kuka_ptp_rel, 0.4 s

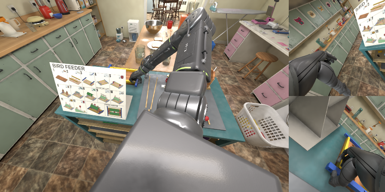R joints -21 110 -28 99 -2 14 94, 410 -492 42, 0 0 -100, 94 35 0, 16, tips 14 19 90, 14 59 92, 5 37 62, -8 34 55, -18 33 50. L joints 92 62 -96 125 43 -55 65, 532 171 192, 25 -7 -97, -93 25 -26, 81, tips 13 10 103, 18 -89 104, 3 -90 105, -11 -90 102, -24 -88 86. Torso joints 757. Base. Head -60 52. Camera 91 -66 560, 31 -53 -79, -87 -50 0

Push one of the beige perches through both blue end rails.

R: PTP_REL {A1 19.61, A2 0.41, A3 -21.19, A4 5.39, A5 2.83, A6 1.04, A7 -8.89}
R: GRIP(8.5)
R: SET_thumb({thumb_x 0.0, thumb_y 3.8, thumb_z -0.9})
R: SET_index({index_x 1.0, index_y -4.4, index_z -2.0})
R: SET_little({little_x -0.2, little_y 0.0, little_z -1.1})
